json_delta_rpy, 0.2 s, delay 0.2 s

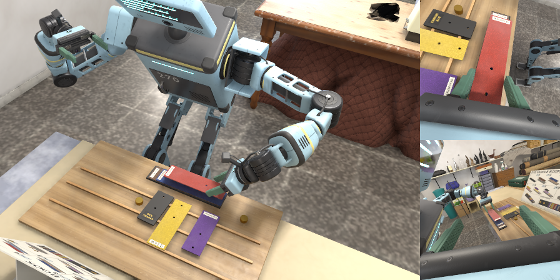R 381 -208 1080, 34 94 -7, 94 -34 -4, 110. L 506 312 820, 1 -66 -75, -100 0 -1, 57. Camera 1271 534 1723, -71 -23 -67, -38 92 8

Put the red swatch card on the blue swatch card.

{"left": {"position": {"x": 0.4, "y": 0.3, "z": -2.3}, "grip": 0.43}}
